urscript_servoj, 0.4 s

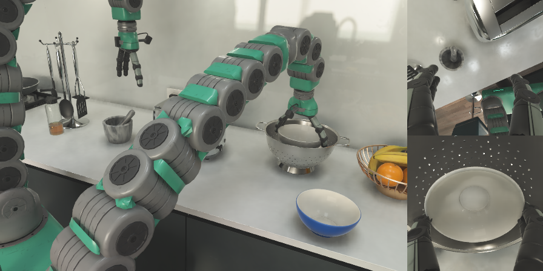R joints 2 18 -2 6 3 30 -88, 825 -195 110, 21 2 -98, 0 100 2, 126, tips 0 -81 141, 12 80 142, -12 81 142. L joints 3 3 3 17 -6 33 72, 504 281 267, 0 0 -100, -21 -98 0, 126, tips 0 75 145, 12 -74 147, -12 -74 147. Camera -102 -630 545, 66 62 -41, 69 -72 3
servoj([0.0287, 0.3219, -0.0288, 0.0990, 0.0482, 0.5233, -1.5429]) # right
rq_move(0) # right
set_thumb([0.000, -0.081, 0.141]) # right
set_index([0.012, 0.080, 0.142]) # right
set_middle([-0.012, 0.081, 0.142]) # right
servoj([0.0536, 0.0576, 0.0561, 0.3038, -0.1124, 0.5840, 1.2612]) # left
rq_move(0) # left
set_thumb([0.000, 0.075, 0.145]) # left
set_index([0.012, -0.074, 0.147]) # left
set_middle([-0.012, -0.074, 0.147]) # left

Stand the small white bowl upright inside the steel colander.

servoj([0.0293, 0.3190, -0.0300, 0.1197, 0.0497, 0.4989, -1.5449]) # right
set_thumb([0.000, -0.046, 0.150]) # right
set_index([0.012, 0.050, 0.151]) # right
set_middle([-0.012, 0.050, 0.151]) # right
